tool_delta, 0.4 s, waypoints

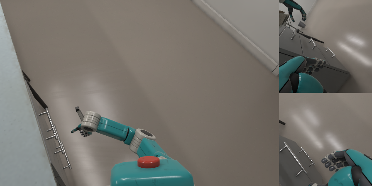R -185 856 441, -77 63 -10, 51 70 50, 36, tips 10 8 82, 14 54 83, 3 54 83, -8 54 80, -19 56 72. L -73 917 143, 0 100 0, 46 0 -89, 63, tips 10 8 81, 14 -69 82, 3 -70 83, -8 -70 80, -19 -69 68. Camera 906, 7 79 61, 100 -8 0

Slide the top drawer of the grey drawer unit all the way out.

R520489521497543525499t500500500i500501500m500500501r500500500l500500500 L500500500
